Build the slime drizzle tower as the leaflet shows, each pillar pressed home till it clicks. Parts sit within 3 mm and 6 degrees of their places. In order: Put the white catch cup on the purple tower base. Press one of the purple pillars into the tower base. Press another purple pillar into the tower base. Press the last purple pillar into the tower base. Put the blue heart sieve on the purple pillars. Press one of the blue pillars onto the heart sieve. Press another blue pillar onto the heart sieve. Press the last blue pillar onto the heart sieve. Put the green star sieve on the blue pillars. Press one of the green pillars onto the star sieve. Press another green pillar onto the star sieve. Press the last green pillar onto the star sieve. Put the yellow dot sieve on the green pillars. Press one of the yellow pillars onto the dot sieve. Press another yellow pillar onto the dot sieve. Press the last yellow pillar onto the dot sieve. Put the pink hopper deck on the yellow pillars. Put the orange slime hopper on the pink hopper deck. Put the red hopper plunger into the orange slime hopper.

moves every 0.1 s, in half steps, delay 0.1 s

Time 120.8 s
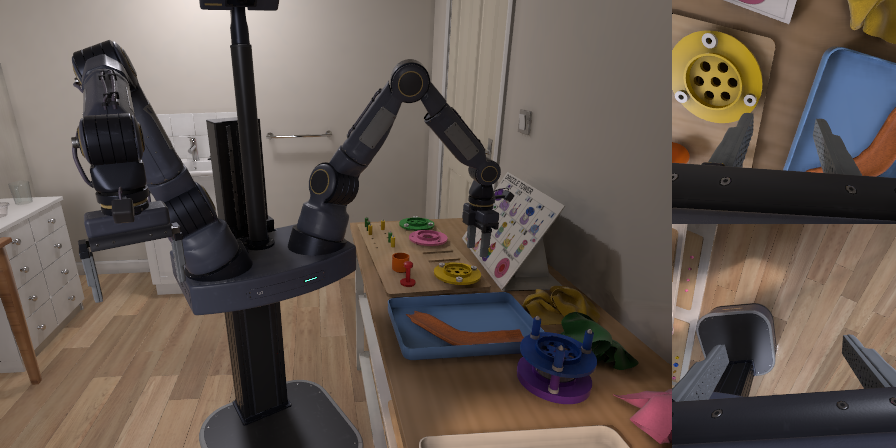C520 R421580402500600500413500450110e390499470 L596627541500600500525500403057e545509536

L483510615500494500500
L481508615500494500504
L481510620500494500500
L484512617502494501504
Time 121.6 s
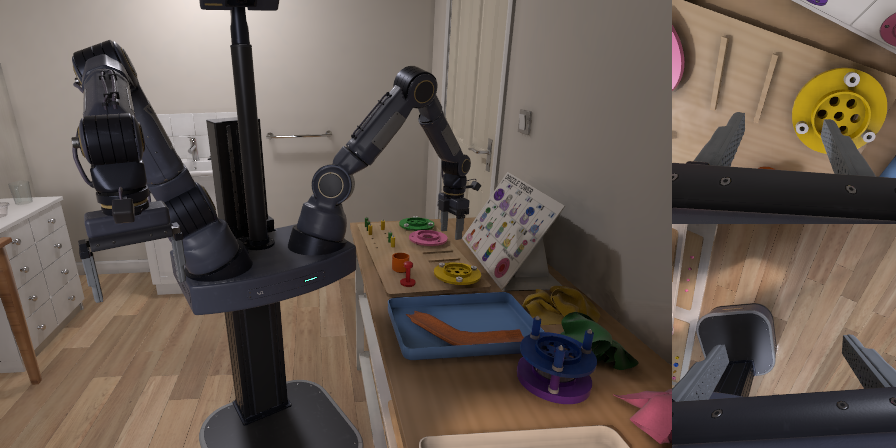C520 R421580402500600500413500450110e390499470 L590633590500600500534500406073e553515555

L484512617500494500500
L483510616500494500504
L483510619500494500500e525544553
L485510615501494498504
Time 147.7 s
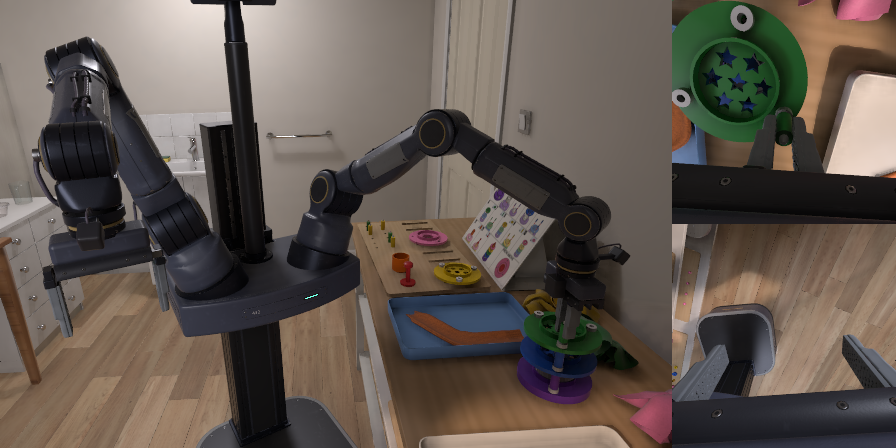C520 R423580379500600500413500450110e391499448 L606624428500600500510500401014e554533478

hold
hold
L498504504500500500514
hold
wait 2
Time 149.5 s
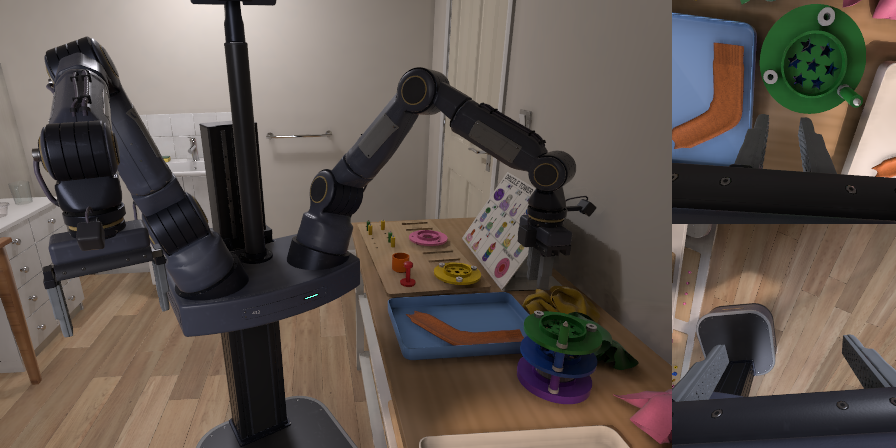C520 R423580379500600500413500450110e391499448 L598608455501600500510500400028e545511500

L469516607502500501504
L469514607
L468514609
L465516607
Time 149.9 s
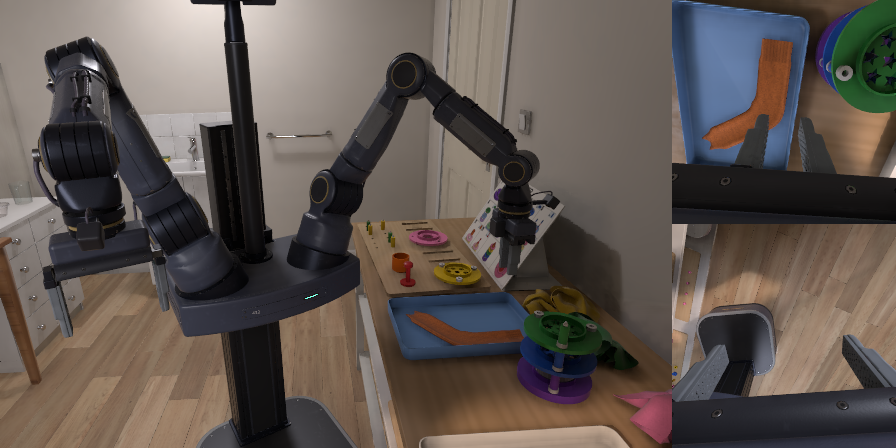C520 R423580379500600500413500450110e391499447 L592611478501600500510500400032e540505513

L465516606
L466518608
L467516607
L467516607
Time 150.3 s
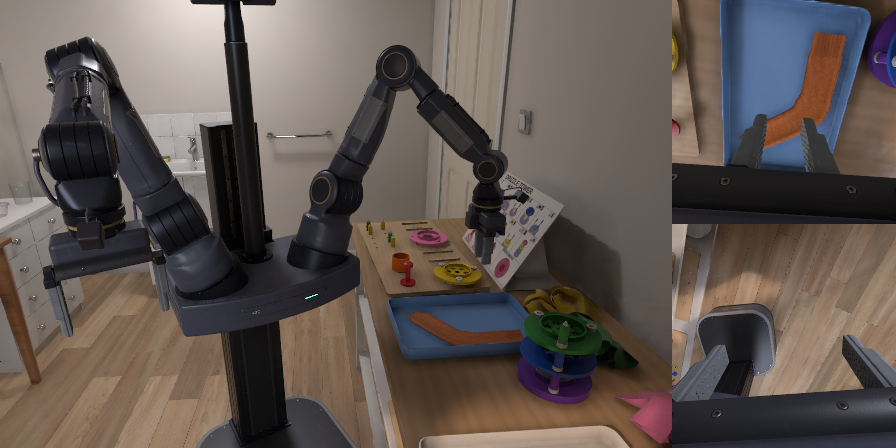C520 R423580379500600500413500450110e391499447 L585615500501600500510500400032e535501524

L467514607500500500503
L469514607
L470514610
L470516610500500500495
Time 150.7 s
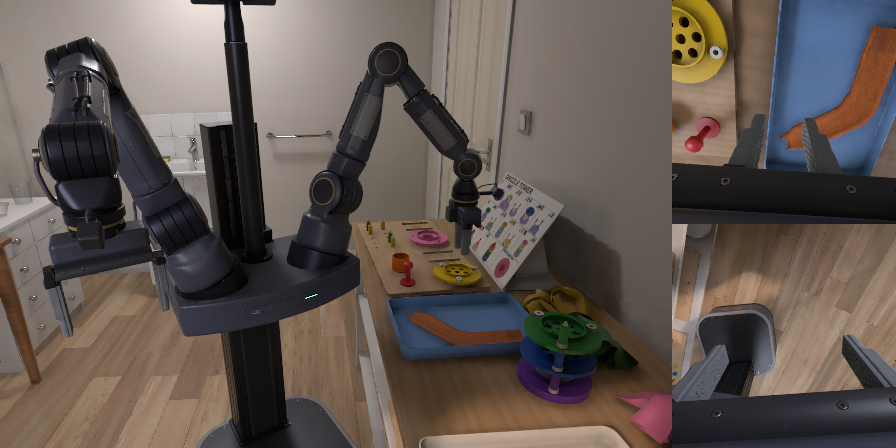C520 R423580379500600500413500450110e391499447 L579618522501600500510500400035e530499532

L469516612500500500496
L471514613
L470516615
L470516610502500501500
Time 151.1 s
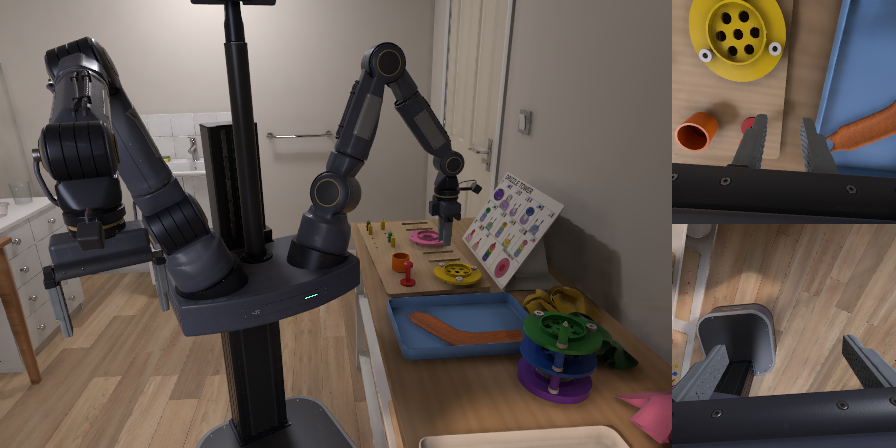C520 R423580379500600500413500450110e391499447 L573622546501600499510499401031e529499535

L468516609
L467516611
L466518615
L466518615
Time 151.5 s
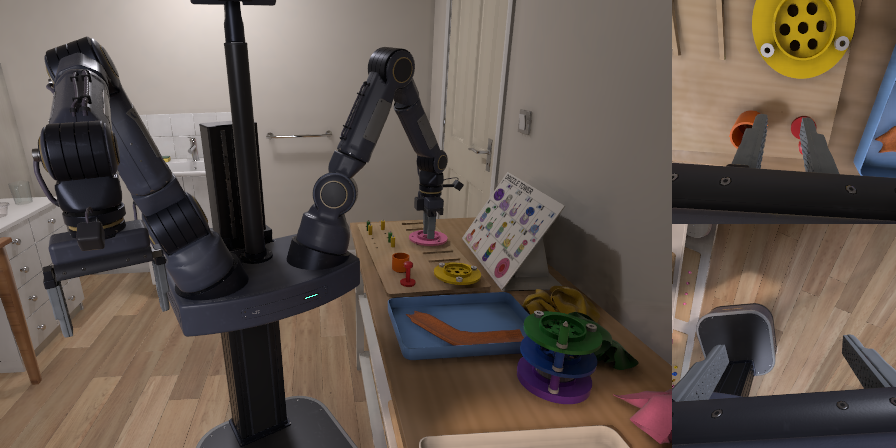C520 R423580379500600500413500450110e391499447 L566626569500600500510500401031e536503536

L464518614500500500504
L464518609
L465518607
L467516607
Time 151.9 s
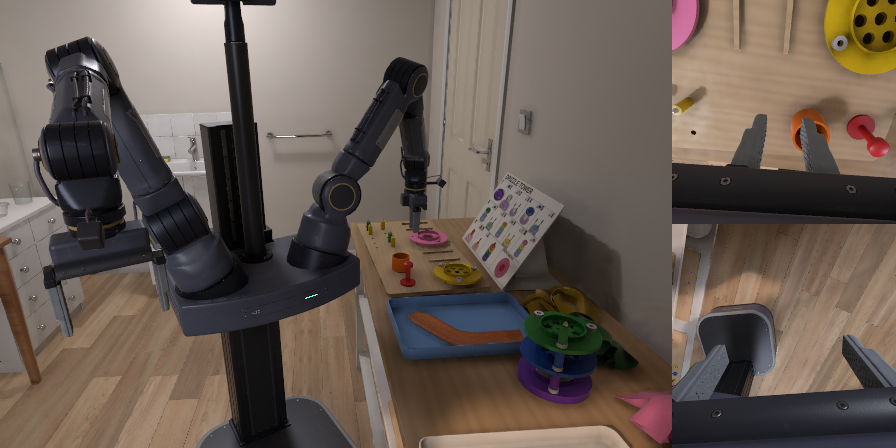C520 R423580379500600500413500450110e391499447 L559630592500600499510499401035e546511545

L467516607
L469516607
L469516607
L468516609
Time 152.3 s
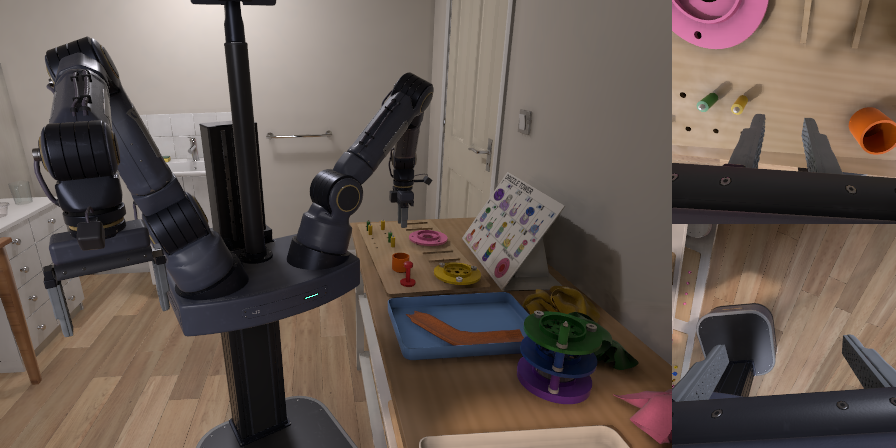C520 R423580379500600500413500450110e391499447 L553633615500600499510499401035e551522558

L471520604502500501503
L473528596
L478540572
L486546538501500498500
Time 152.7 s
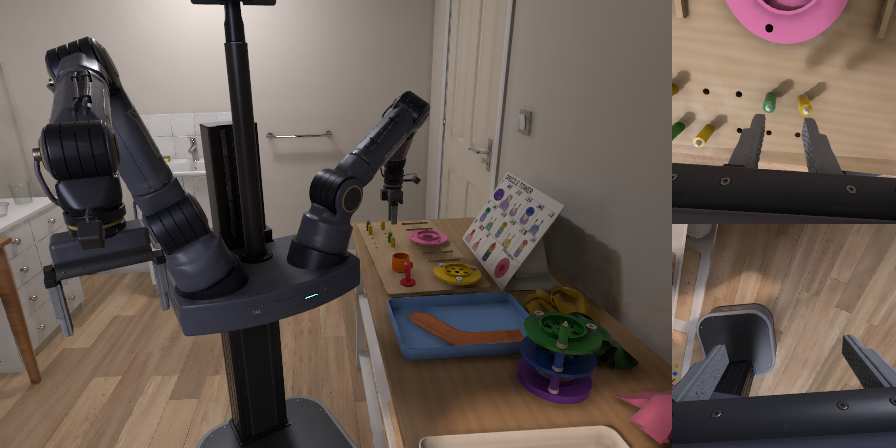C520 R423580380500600500413500450110e391499447 L547639635499600500510500401038e551534572

L493538514501500498496
L496520503
L500504500
L500498500500500500506
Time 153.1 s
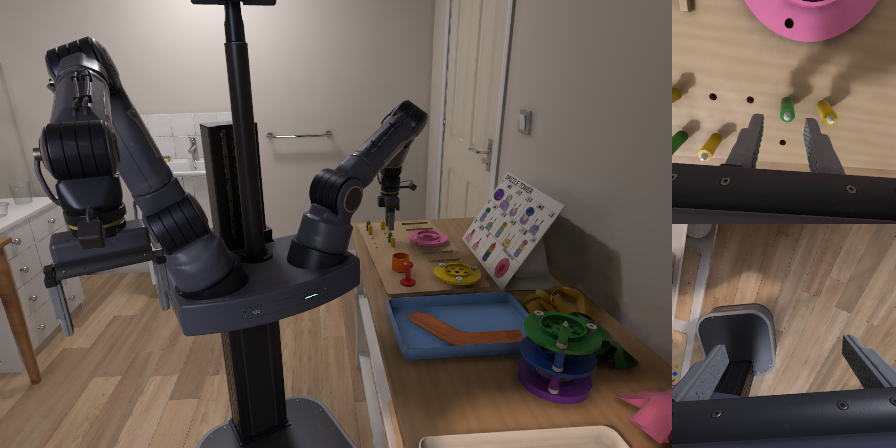C520 R423580380500600500413500450110e391499447 L547645637500600500510500401038e551538575

L500498500500500500500
L498498499
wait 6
L499498497
hold
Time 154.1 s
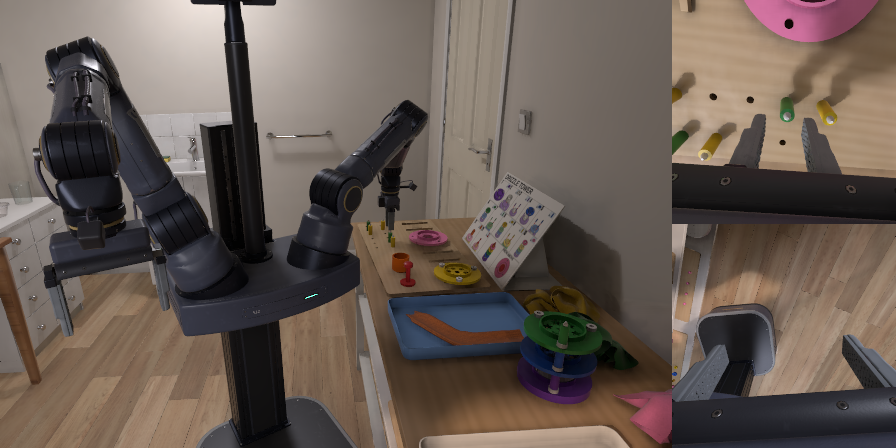C520 R423580380500600500413500450110e391499447 L547645637500600500510500401034e551538575

hold
hold
L499522497
L501544498
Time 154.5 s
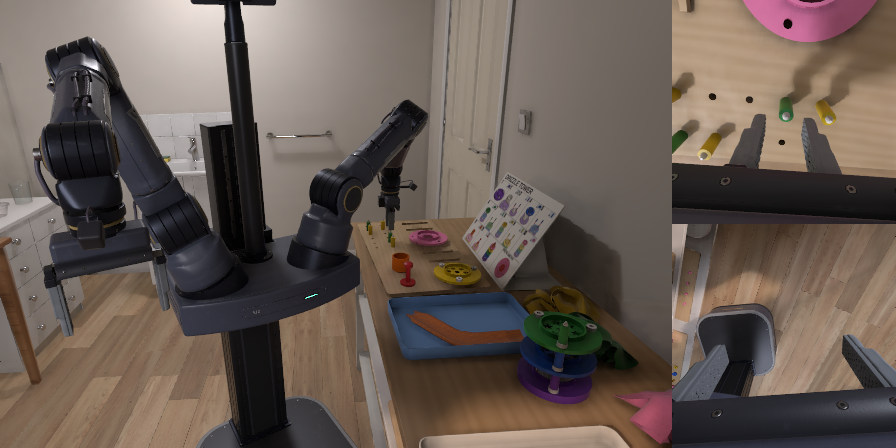C520 R423580380500600500413500450110e391499447 L547646636500600500510500401034e552539576

L501552498
L500544500
L497526501
hold
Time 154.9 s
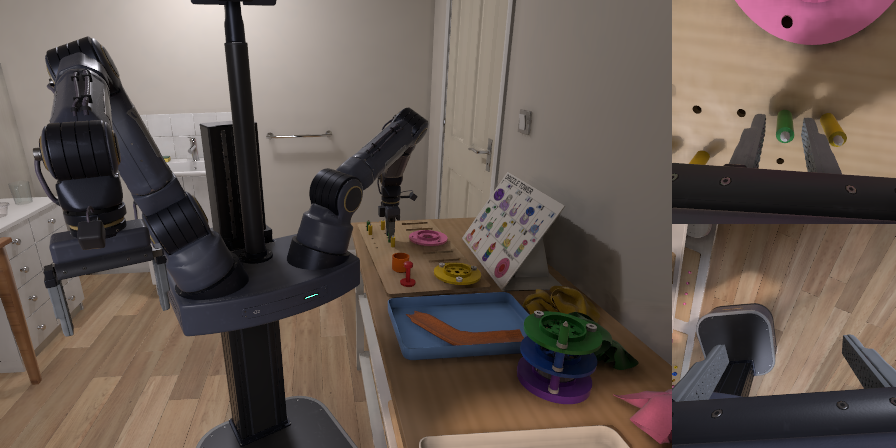C520 R423580380500600500413500450110e391499447 L547655636500600500510500401034e552544578

hold
L499498497500500500466
hold
hold
hold
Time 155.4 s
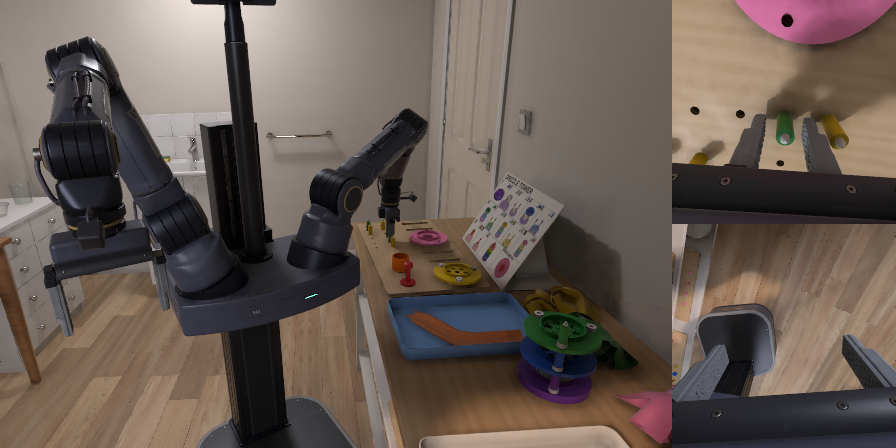C520 R423580380500600500413500450110e391499447 L547655636500600500510500401034e552544578

hold
hold
L498494499
L498468499
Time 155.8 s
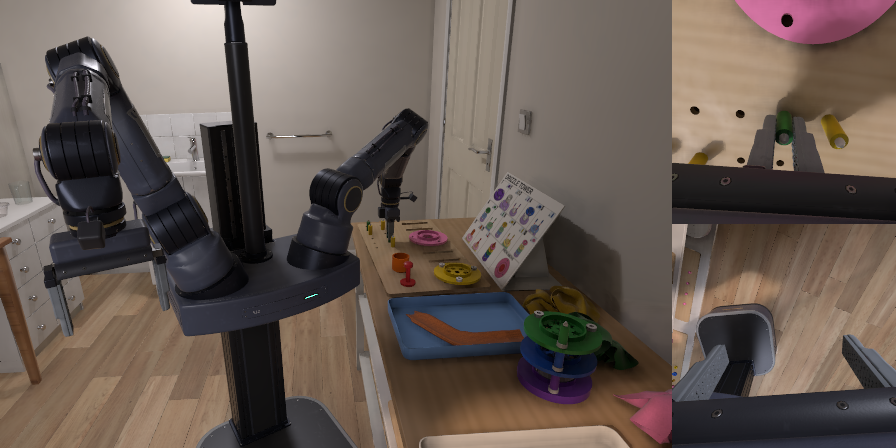C520 R423580380500600500413500450110e391499447 L547655636500600500510500401014e552544578

L502436496
L508410484
L515404465
L525426436
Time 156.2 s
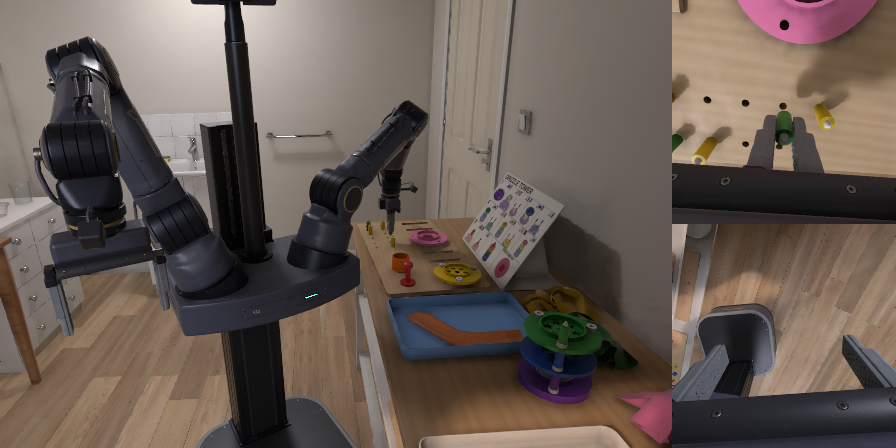C520 R423580380500600500413500450110e391499447 L548641634500600500510500401014e551532571

L534454410
L541476395
L543484392
L543486394
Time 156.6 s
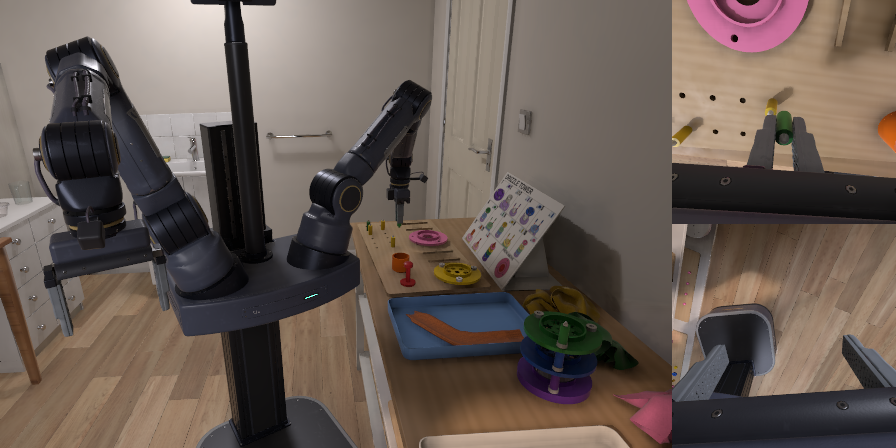C520 R423580379500600500413500450110e391499447 L556632615500600500510500401014e550520556

L544486397
L547486396
L546488398
L544486397
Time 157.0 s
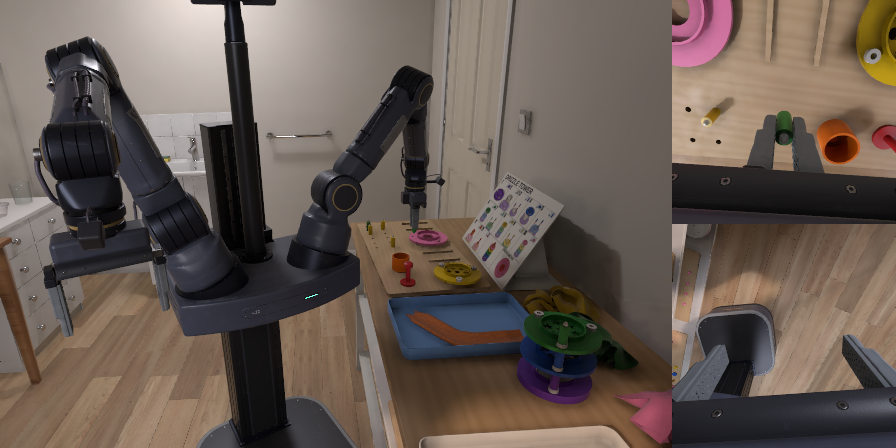C520 R423580379500600500413500450110e391499447 L565630593500600500510500401014e547511543

L543486396
L540486397
L540488397
L540488397e484484465
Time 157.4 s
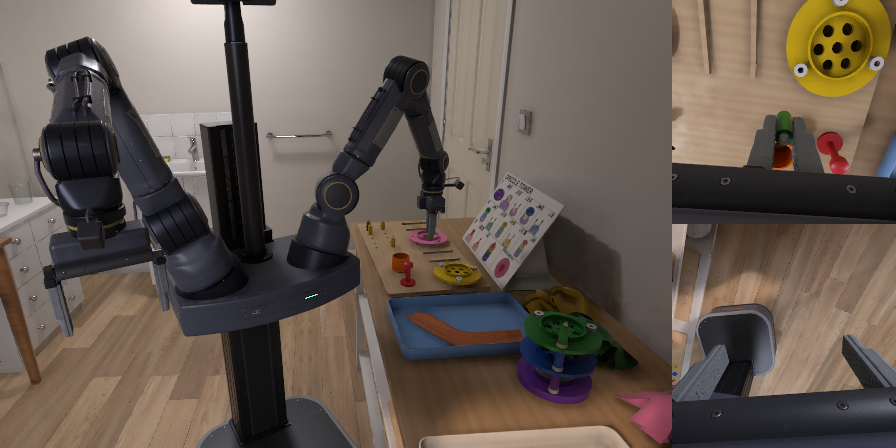C520 R423580379500600500413500450110e391499447 L574627571500600500510500401014e541506535

L540488397
L542488398
L543488394
L543486394
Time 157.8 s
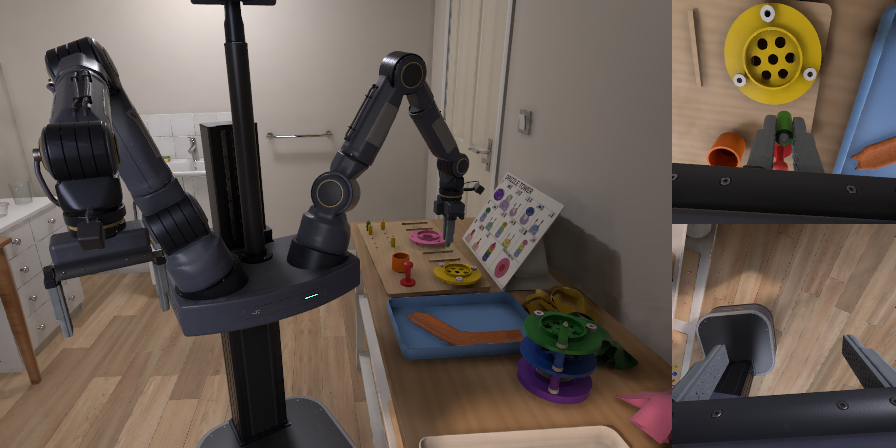C520 R423580379500600500413500450110e391499447 L583625549500600500510500401014e540504529

L540486397
L542486393
L542486393
L543482394
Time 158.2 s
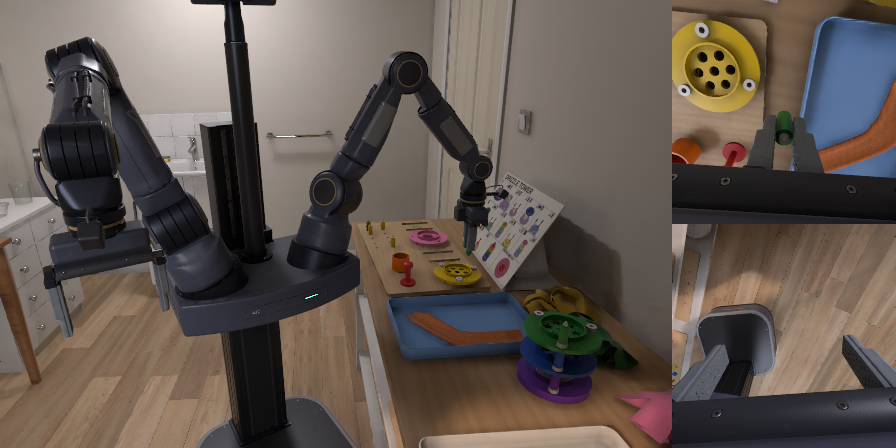C520 R423580379500600500413500450110e391499447 L592622526500600500510500401014e541505521

L543482401
L543482399
L544486397
L544488397
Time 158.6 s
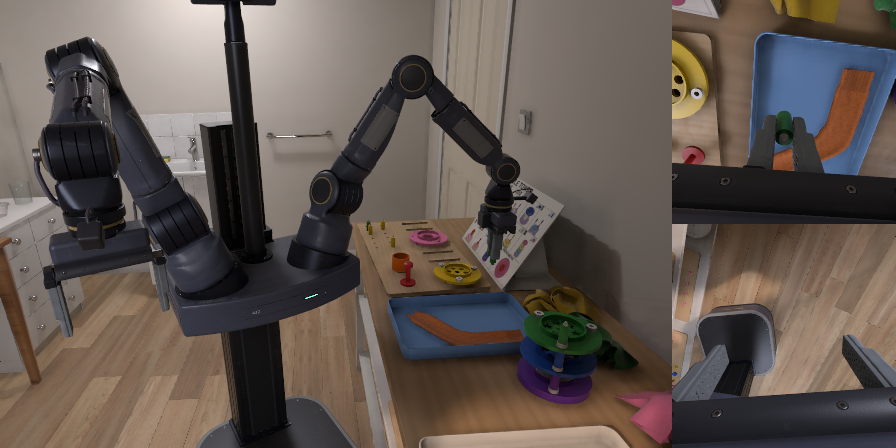C520 R423580379500600500413500450110e391499447 L601619504500600500510500401014e545508511

L543490396
L541488395
L537486398
L536486395
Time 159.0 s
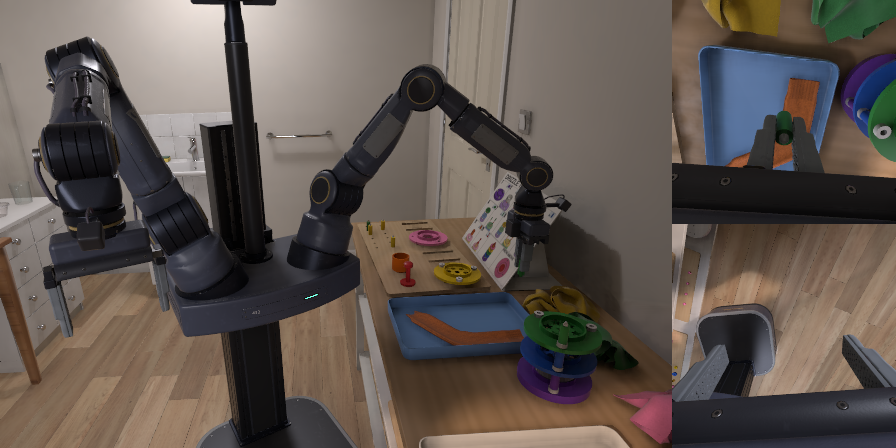C520 R423580379500600500413500450110e391499448 L611616482500600500510500401014e549514499

L538490396
L539492394
L541494395
L543498399
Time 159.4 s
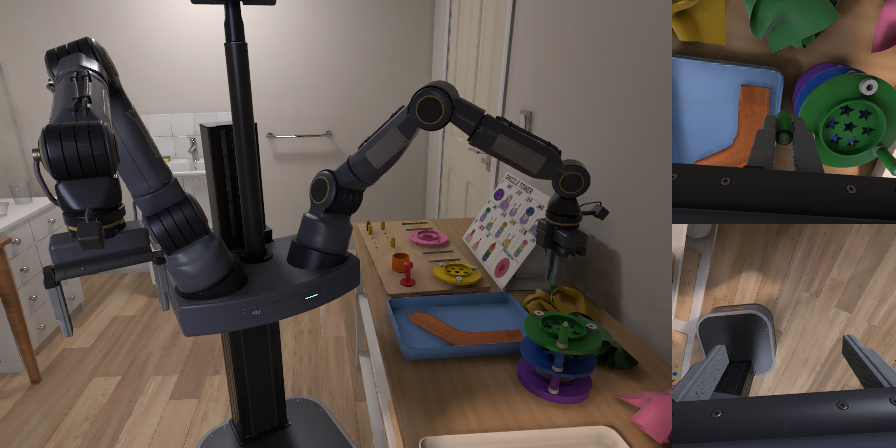C520 R423580379500600500413500450110e391499448 L619614459500600500510500401014e554526487

L542504407
L530518430
L517530461
L506522483
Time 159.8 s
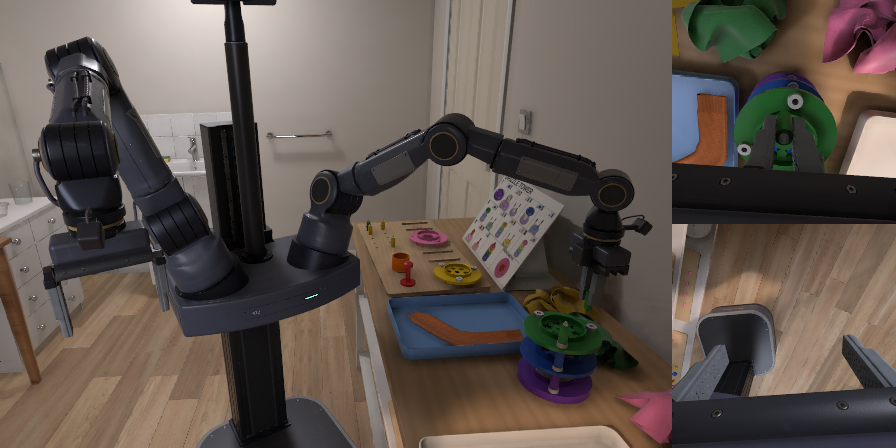C520 R423580379500600500413500450110e391499448 L626617442499600500510500401014e560541479

L502508496
hold
hold
hold
hold
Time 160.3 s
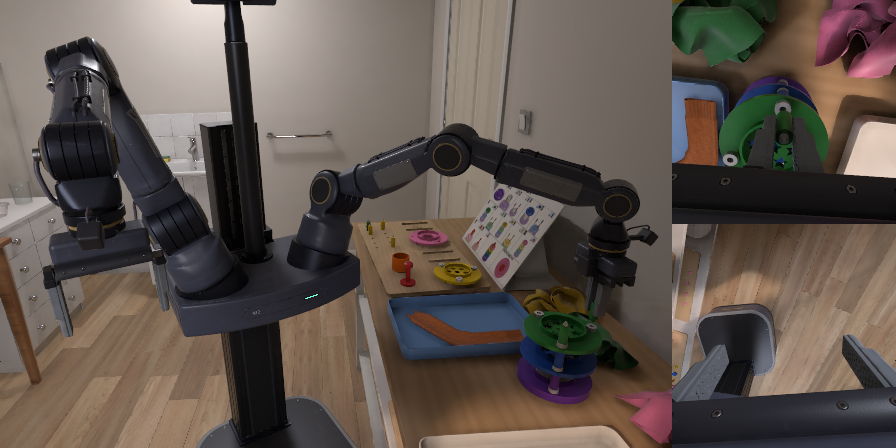C520 R423580379500600500413500450110e391499448 L627619441500600500510500401014e560542478

hold
L498496504
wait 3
L497508501
L497520501
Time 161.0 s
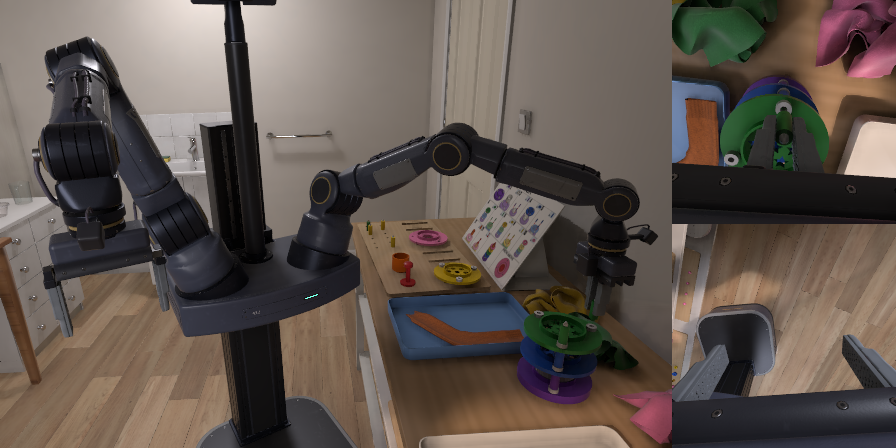C520 R423580379500600500413500450110e391499448 L627619441500600500510500401014e560542478

L496522503
L498516504
L499512502
L497512501
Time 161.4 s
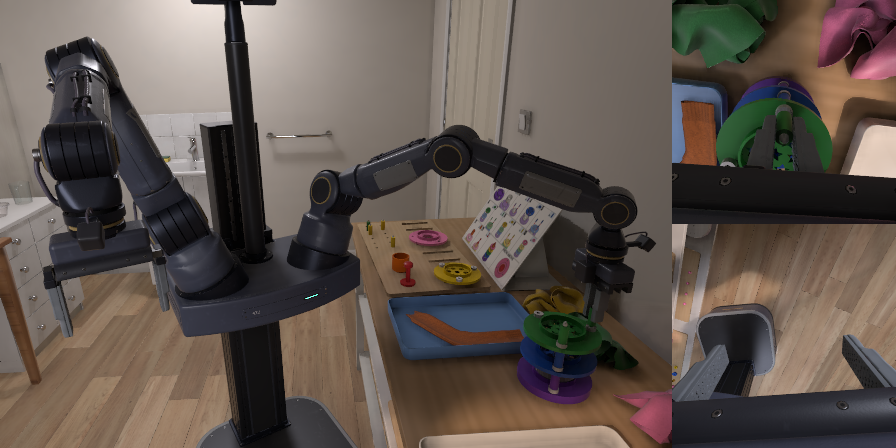C520 R423580379500600500413500450110e391499448 L627624441500600500510500401014e561543478

L497508501
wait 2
L496506503500500500515
L496506503500500500514
hold
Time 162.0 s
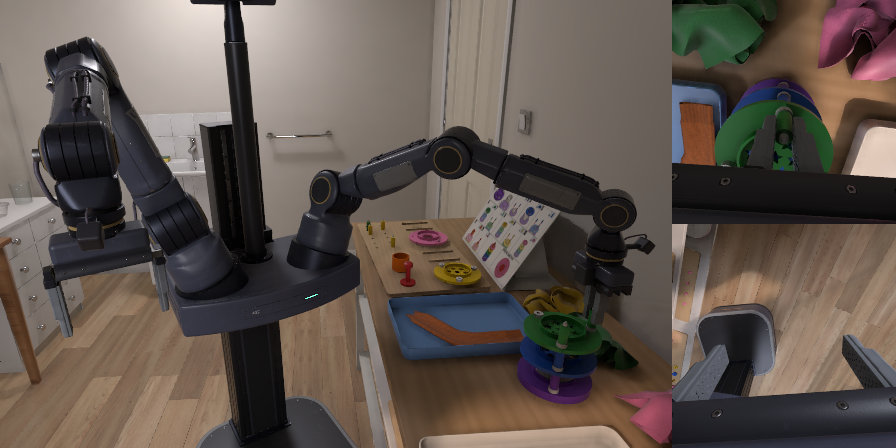C520 R423580379500600500413500450110e391499448 L627624441500600500510500401014e561543478

hold
hold
hold
L499478502
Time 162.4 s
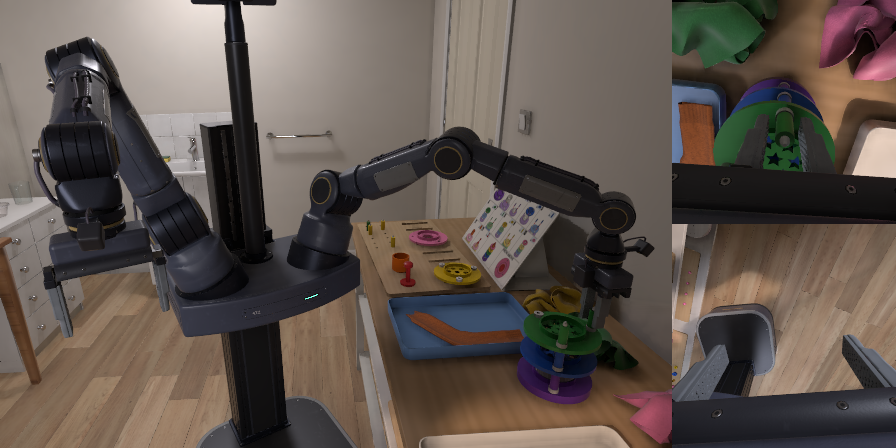C520 R423580379500600500413500450110e391499448 L626625441500600500510500401028e561544478

L499448502
L496420509
L489404522
L479420547e471434523
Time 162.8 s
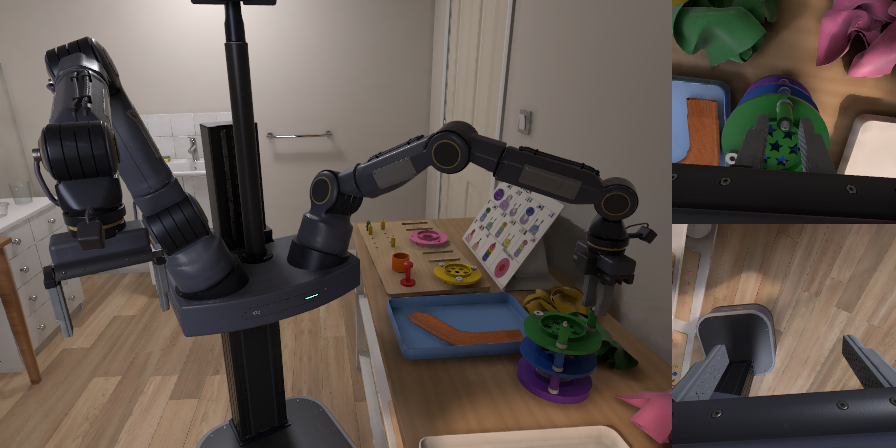C520 R423580379500600500413500450110e391499448 L626614442500600500510500401028e558536480

L465458579e462420537
L457492601
L452506610
L451512608
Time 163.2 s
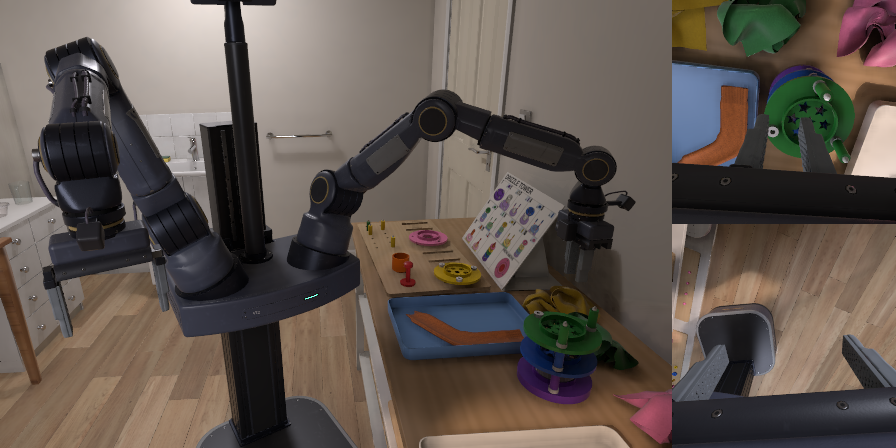C520 R423580379500600500413500450110e391499448 L619606459500600500510499401028e550519491

L451512608
L452512606
L454514607
L454514611
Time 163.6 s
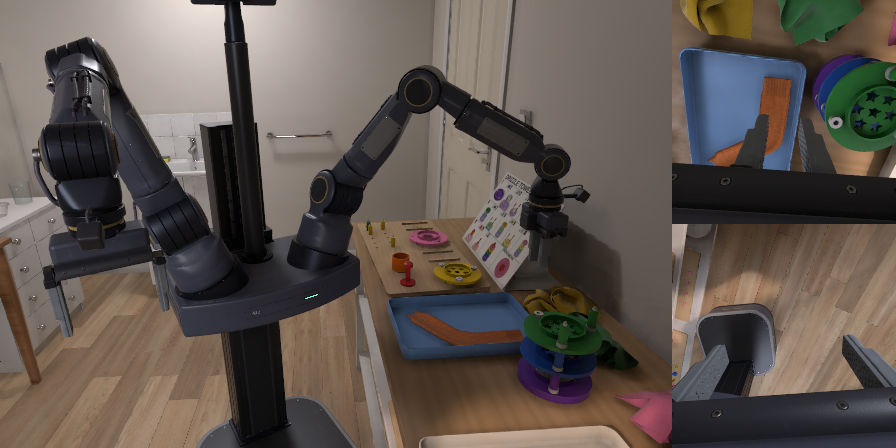C520 R423580379500600500413500450110e391499448 L609609481500600500510500401028e544509504

L452512610
L449512611502500501505
L449512607
L450514609
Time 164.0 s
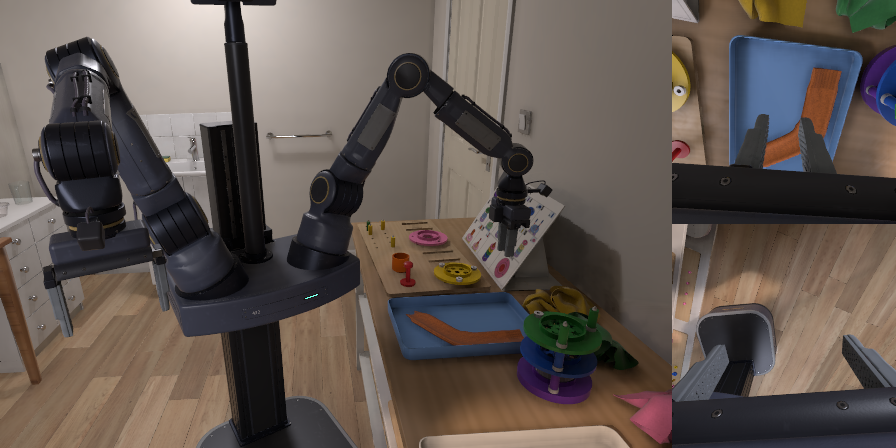C520 R423580379500600500413500450110e391499447 L599612504500600500510500401030e539504517

L451514608500500500496
L452514610500500500497
L453512608
L453512608
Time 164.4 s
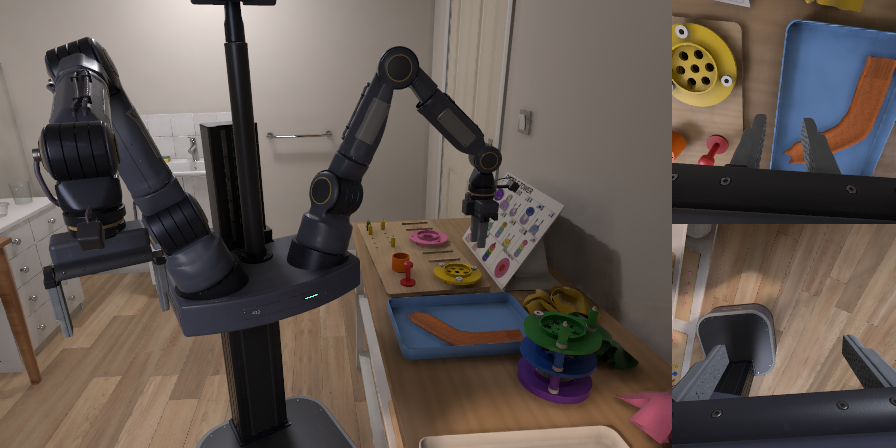C520 R423580379500600500413500450110e391499447 L590615527500600500510500400029e534501527

L451512608
L449514607
L451514608
L454516607
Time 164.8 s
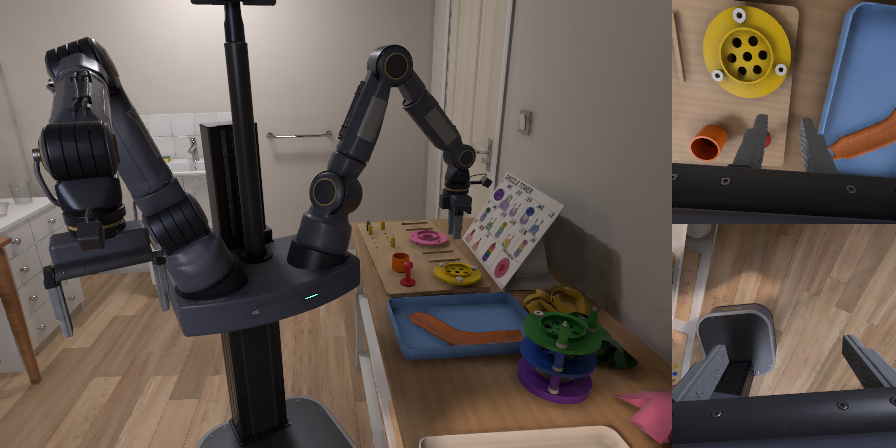C520 R423580379500600500413500450110e391499447 L579619549500600500510500401030e532500532

L454520607502500501504
L453522608
L453518608
L454516607
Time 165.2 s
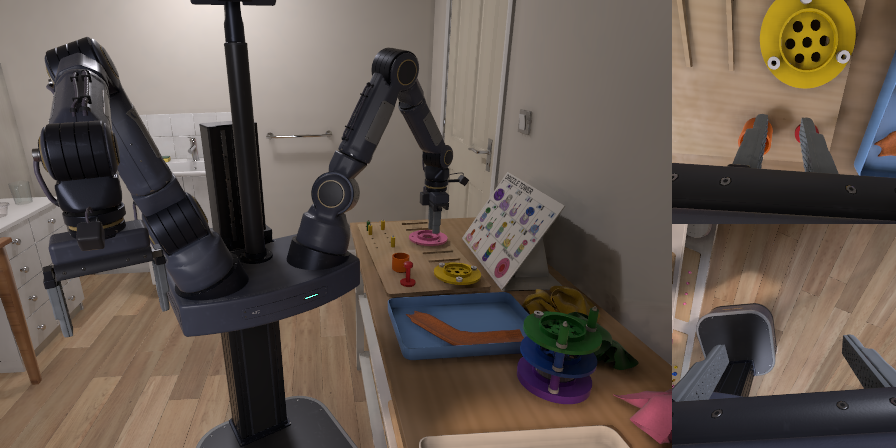C520 R423580379500600500413500450110e391499447 L570623572500600500510500401034e539504535

L453514608
L456514607
L453514608
L452514606500500500503
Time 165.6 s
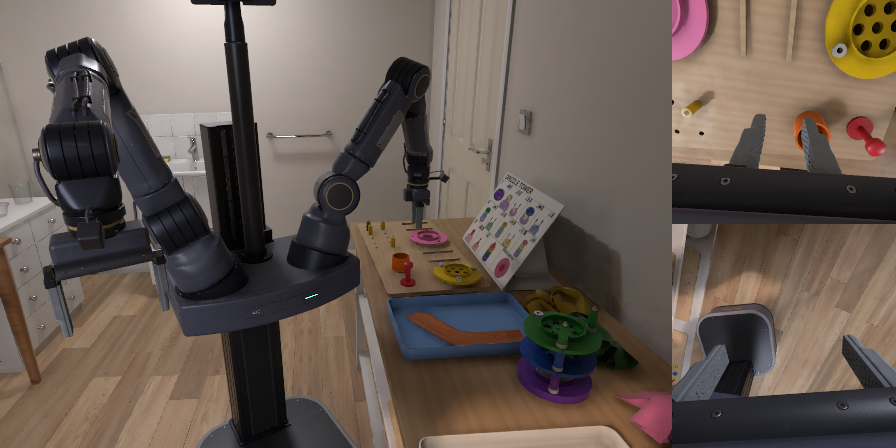C520 R423580379500600500413500450110e391499447 L561626594500600500510500401034e548512544

L451516603
L451516603
L452514606501500498495
L452512610
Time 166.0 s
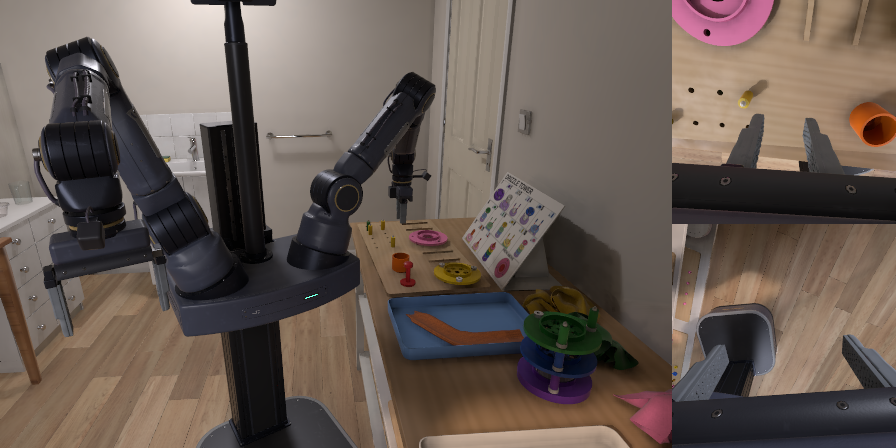C520 R423580379500600500413500450110e391499447 L551629616500600500510500401037e552523558

L453514608e503562575
L450514609502500501507
L451514608
L450512605
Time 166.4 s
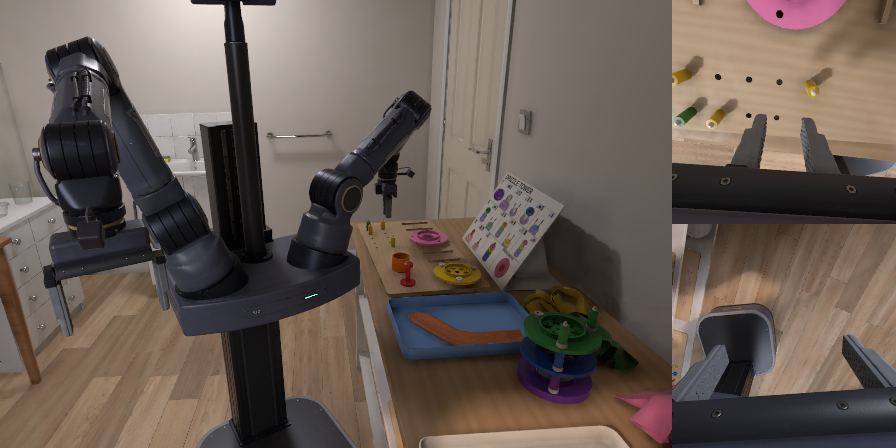C520 R423580380500600500413500450110e391499447 L541632639500600500510500401033e550536575

L450514605
L454518602
L457526595
L468536573
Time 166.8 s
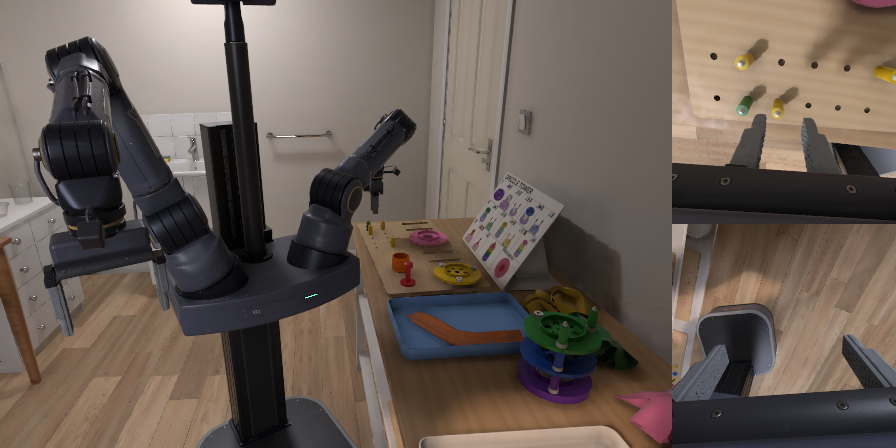C520 R423580380500600500413500450110e391499447 L532636661500600500510500401033e540551591

L484546541
L496542518
hold
L500502500
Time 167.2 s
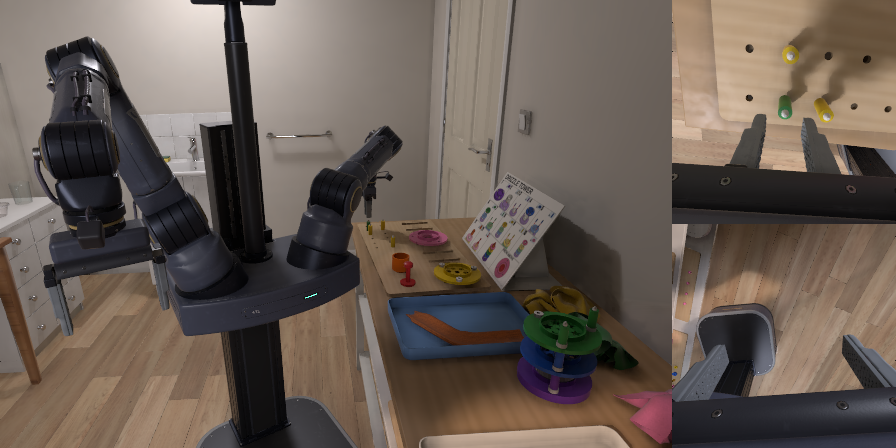C520 R423580380500600500413500450110e391499447 L528645669500600500510500401033e536559596

hold
hold
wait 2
L501500498
hold
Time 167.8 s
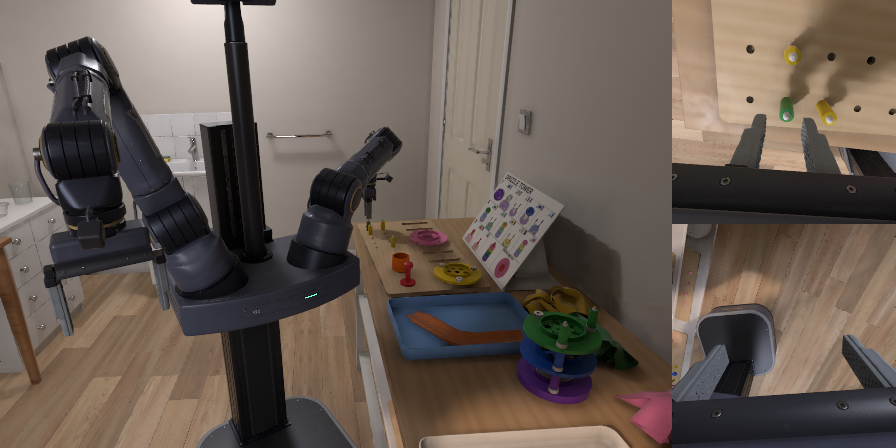C520 R423580380500600500413500450110e391499447 L528645669500600500510500401033e536559596

hold
hold
L500520496
L500542496
L500552496
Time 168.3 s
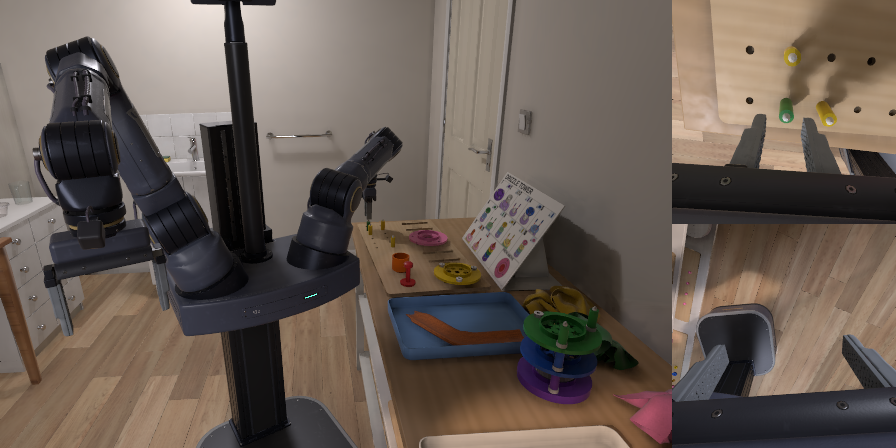C520 R422580380500600500413500450110e391499447 L529648669500600500510500401033e537561596

L498542499
L498524499
L498506499
hold
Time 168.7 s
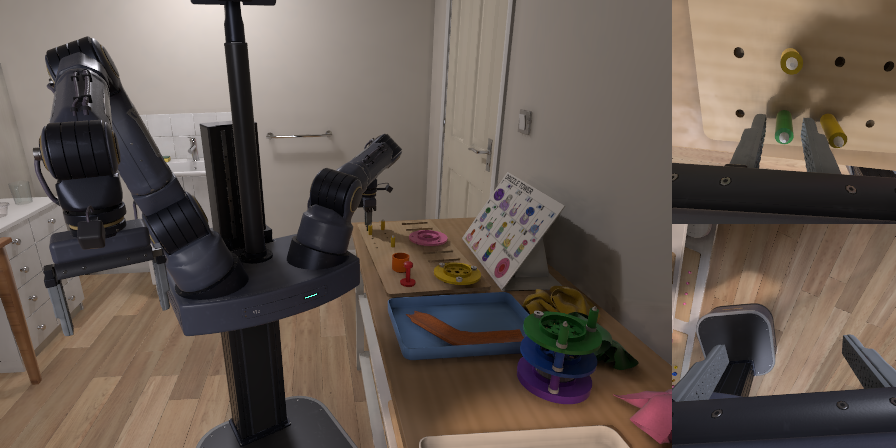C520 R423580380500600500413500450110e391499447 L528655669500600500510500401033e536565597

L500498500500500500467
hold
hold
hold
